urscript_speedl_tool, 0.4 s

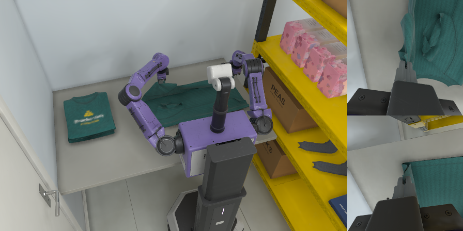R 389 1337 1559, -7 95 31, 28 32 -90, 4. L -81 1232 1384, -4 96 27, 16 27 -95, 3. Base. Camera 1423, 0 75 67, 100 0 0

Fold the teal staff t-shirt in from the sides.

speedl(in_tool([-0.001, 0.041, 0.009, 0.23, 0.15, -0.02]), a=5) # right
rq_move(255) # right
speedl(in_tool([0.012, 0.102, 0.036, 0.30, 0.19, 0.32]), a=5) # left
rq_move(253) # left
set_base([0.000, 0.000, 0.000])
